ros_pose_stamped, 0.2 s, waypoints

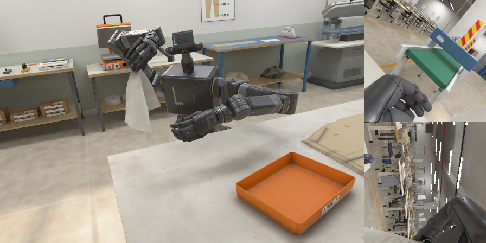R 608 39 1222, 79 -30 -54, 53 76 37, 0, tips 14 41 125, 23 48 125, 6 47 126, -13 47 122, -28 49 109. L 629 193 1036, 9 -96 -26, -100 -9 0, 31, tips 15 -24 125, 21 -70 125, 4 -70 125, -13 -71 121, -27 -72 109. Camera 1380 584 1407, -83 -41 -39, -42 91 -6
right_pose: {position: {x: 0.6081, y: 0.0395, z: 1.2221}, orientation: {x: 0.346, y: 0.805, z: 0.023, w: 0.481}}
right_gripper: {position: 0.0000}
right_thumb: {thumb_x: 0.0143, thumb_y: 0.0414, thumb_z: 0.1247}
right_index: {index_x: 0.0226, index_y: 0.0479, index_z: 0.1249}
right_middle: {middle_x: 0.0060, middle_y: 0.0474, middle_z: 0.1258}
right_ring: {ring_x: -0.0126, ring_y: 0.0466, ring_z: 0.1220}
right_little: {little_x: -0.0280, little_y: 0.0488, little_z: 0.1090}
left_pose: {position: {x: 0.6285, y: 0.1934, z: 1.0358}, orientation: {x: 0.585, y: -0.536, z: 0.450, w: 0.411}}
left_gripper: {position: 0.0312}
left_thumb: {thumb_x: 0.0149, thumb_y: -0.0235, thumb_z: 0.1249}
left_index: {index_x: 0.0208, index_y: -0.0697, index_z: 0.1255}
left_middle: {middle_x: 0.0042, middle_y: -0.0698, middle_z: 0.1253}
left_ring: {ring_x: -0.0129, ring_y: -0.0707, ring_z: 0.1212}
left_little: {little_x: -0.0273, little_y: -0.0725, little_z: 0.1089}

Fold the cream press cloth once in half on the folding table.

right_pose: {position: {x: 0.6084, y: 0.0388, z: 1.2229}, orientation: {x: 0.346, y: 0.805, z: 0.023, w: 0.481}}
right_thumb: {thumb_x: 0.0192, thumb_y: 0.0725, thumb_z: 0.1095}
right_index: {index_x: 0.0188, index_y: 0.0330, index_z: 0.1177}
right_middle: {middle_x: 0.0048, middle_y: 0.0385, middle_z: 0.1209}
right_little: {little_x: -0.0279, little_y: 0.0487, little_z: 0.1090}
left_pose: {position: {x: 0.6286, y: 0.1934, z: 1.0357}, orientation: {x: 0.585, y: -0.536, z: 0.450, w: 0.410}}
left_gripper: {position: 0.0311}
left_thumb: {thumb_x: 0.0150, thumb_y: -0.0236, thumb_z: 0.1249}
left_index: {index_x: 0.0208, index_y: -0.0699, index_z: 0.1255}
left_middle: {middle_x: 0.0040, middle_y: -0.0692, middle_z: 0.1252}
left_ring: {ring_x: -0.0124, ring_y: -0.0702, ring_z: 0.1216}
left_little: {little_x: -0.0272, little_y: -0.0726, little_z: 0.1088}
